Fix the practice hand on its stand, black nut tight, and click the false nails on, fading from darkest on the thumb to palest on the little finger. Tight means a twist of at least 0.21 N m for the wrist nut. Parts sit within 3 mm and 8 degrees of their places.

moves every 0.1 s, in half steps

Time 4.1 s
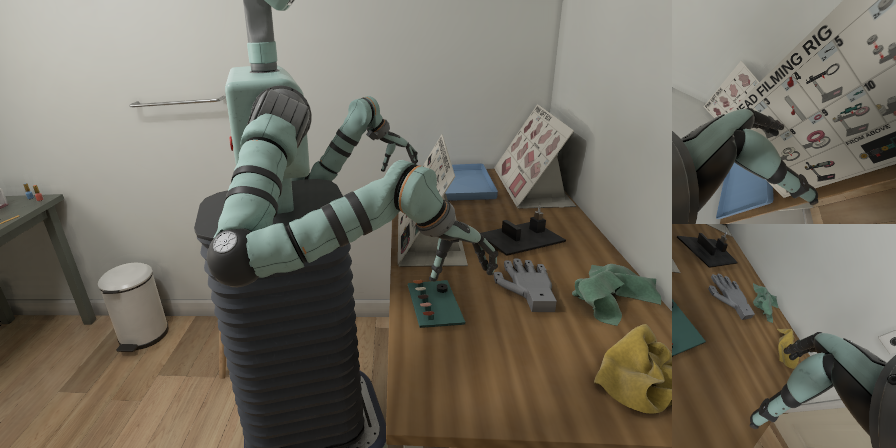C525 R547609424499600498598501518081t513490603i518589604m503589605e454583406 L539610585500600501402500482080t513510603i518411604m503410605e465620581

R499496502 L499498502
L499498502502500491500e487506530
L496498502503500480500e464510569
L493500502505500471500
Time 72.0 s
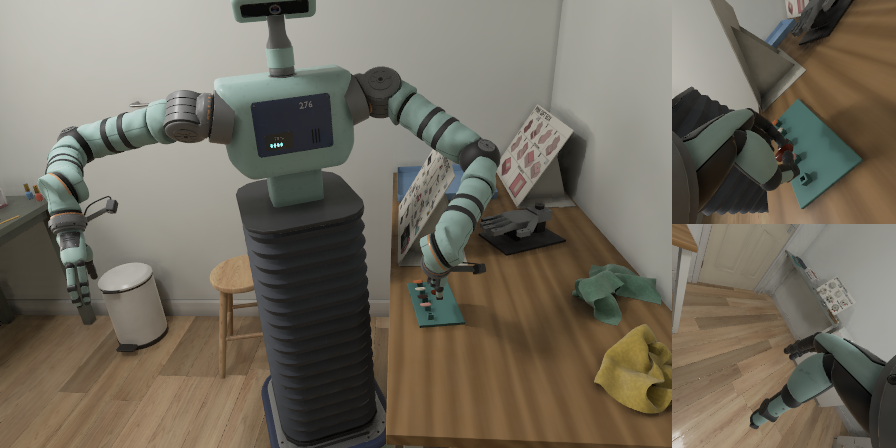C525 R369613440499600501527501404081t513490603i518589604m503590605e333562530 L547650473499600502502502400001t515472590i516453591m505463554e577583507

L571480558500492500500
L575488560502492501500i501503499
L576490562502492501500t501497499
L576490562500492500500
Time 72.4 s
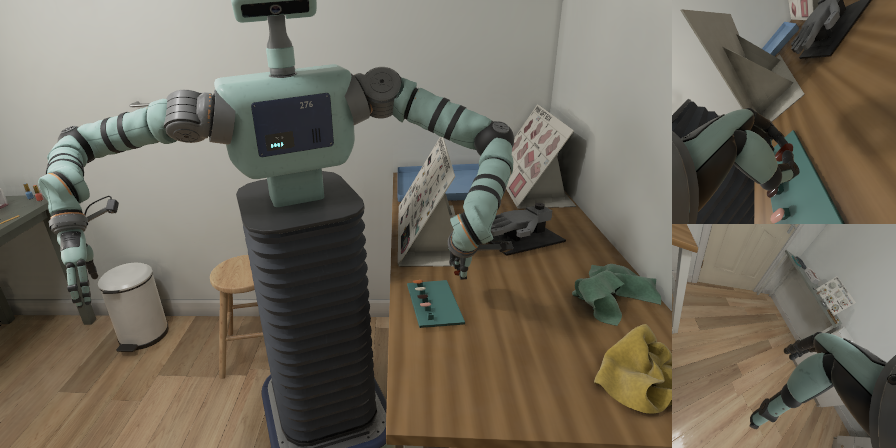C525 R369613440498600501527501404081t513490603i518589604m503590605e333562530 L563647486499600502509502400001t515472590i516454591m505462554e589577522

L575488563500492500500
L579488564500490500500
L583490567500490500500e526468571
L583488579498490499500e523462581
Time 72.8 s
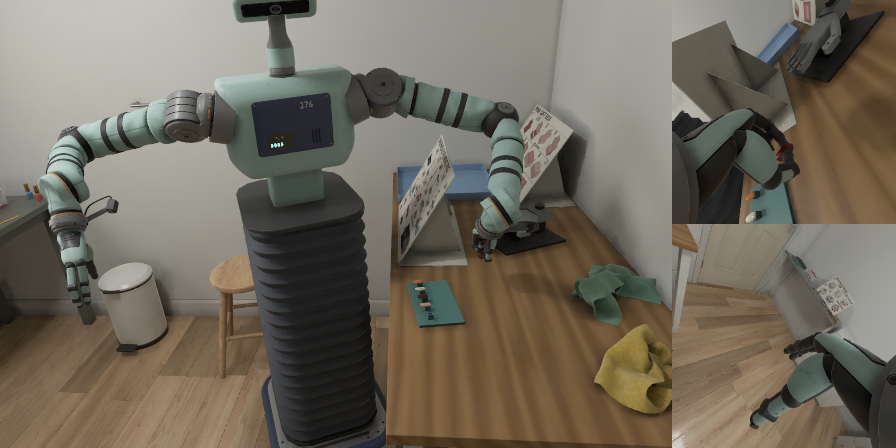C525 R369613440498600501527501404081t513490603i518589604m503590605e333562530 L581645501498600501516501401001t515471590i516454591m505462554e596570538

L584484598498490499500
L575482616500488500500
L560486628500488500500
L542494621498490499500
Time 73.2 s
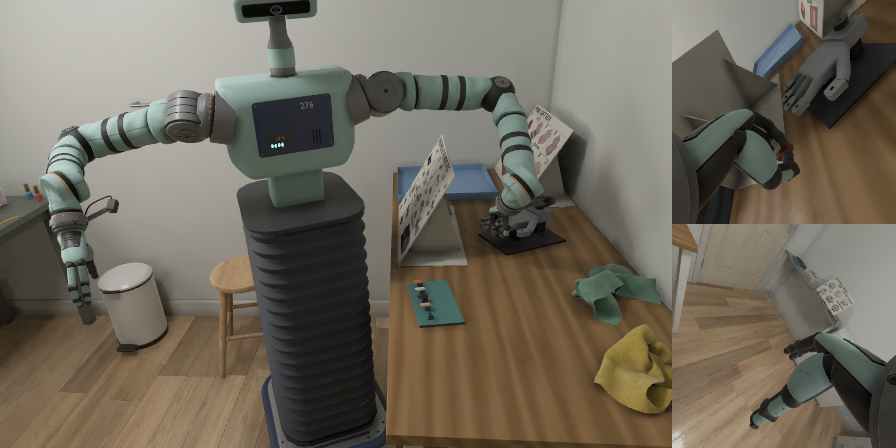C525 R369613440498600501527501404081t513490603i518589604m503590605e333562530 L597643526498600500524500403001t515471590i516454591m505462554e599556558

L525502605500492500500
L511510574501494498500
L504516544
L502518524
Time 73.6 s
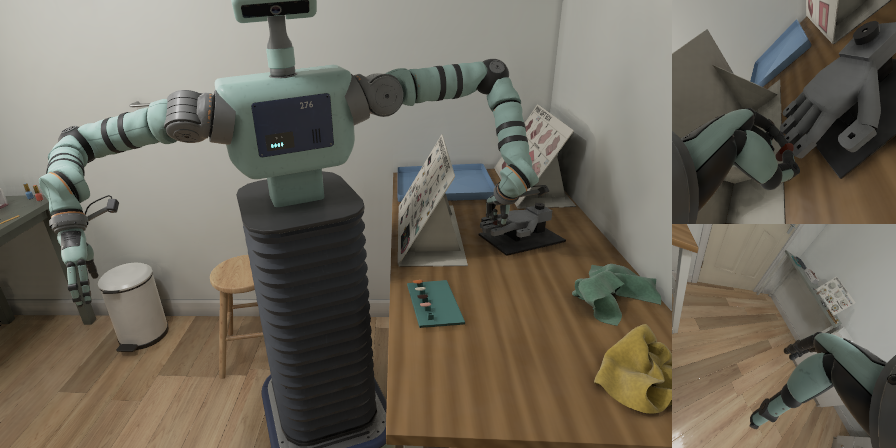C525 R369613440498600501527501404081t513490603i518589604m503590605e333562530 L600645543499600499529499404001t515471590i516454591m505462554e598548566

L501514518
L501508511
L501502506
hold
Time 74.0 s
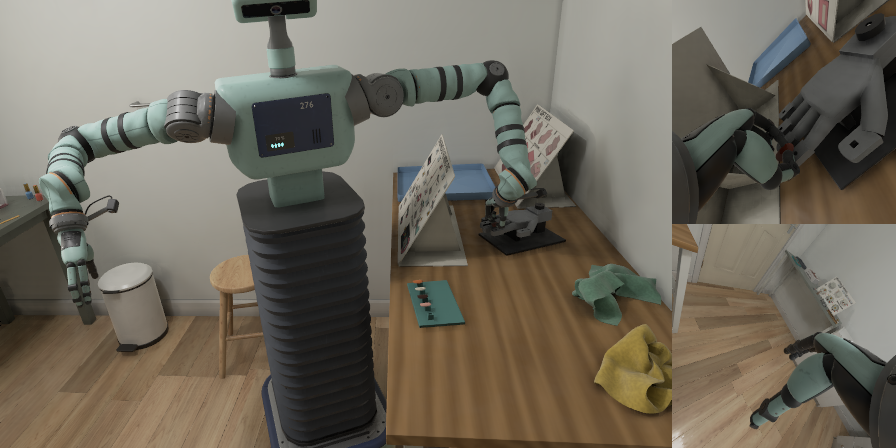C525 R369613440498600501527501404081t513490603i518589604m503590605e333562530 L601648546499600500529500404001t515471590i516454591m505462554e598549566

hold
L498500499481492495500
L497504498466486491500
L497502500475490493500
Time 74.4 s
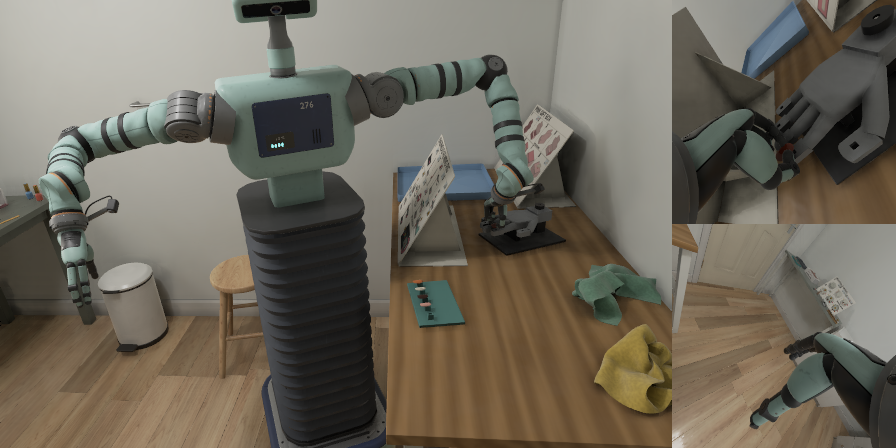C525 R369613440498600501527501404081t513490603i518589604m503590605e333562530 L601648545503599487534487407000t515471590i516454591m505462554e597545568

hold
hold
hold
hold
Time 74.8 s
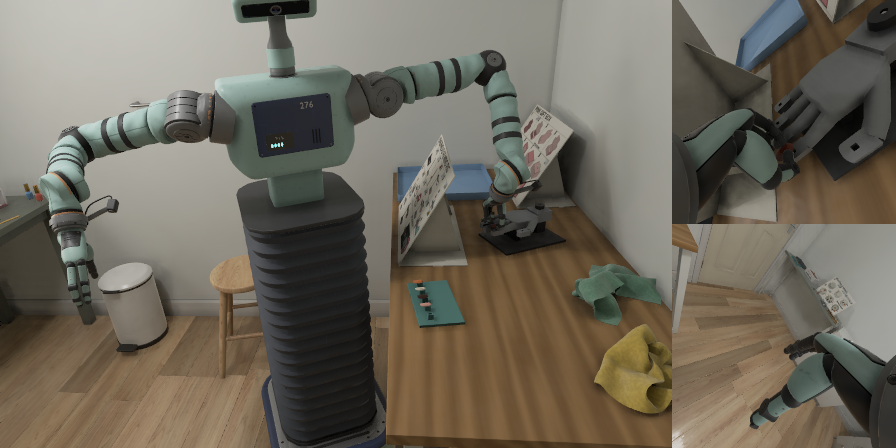C525 R369613440498600501527501404081t513490603i518589604m503590605e333562530 L601649545505598483535482408000t515471590i516454591m505462554e597543569

hold
L500498500485504496500
L499500502469508491500
L499498502465510490500
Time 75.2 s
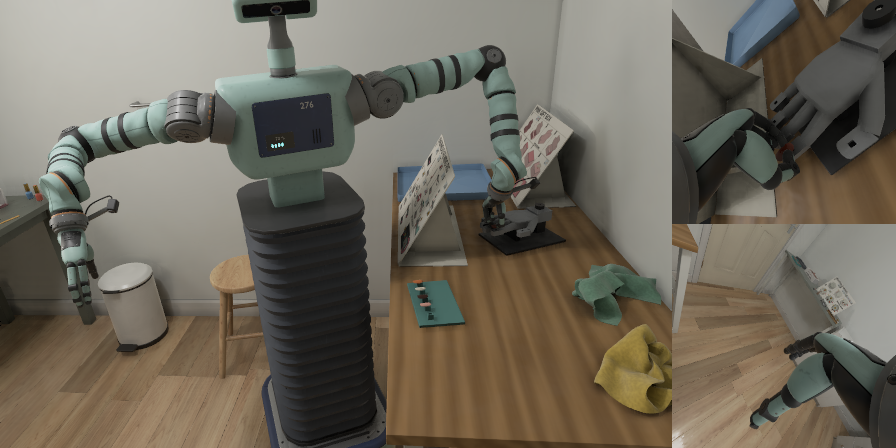C525 R369613440498600501527501404081t513490603i518589604m503590605e333562530 L601649545507596472531471410000t515471590i516454591m505462554e596539569

L499496502466508491500
L499496502479506494500
hold
Lt501496499
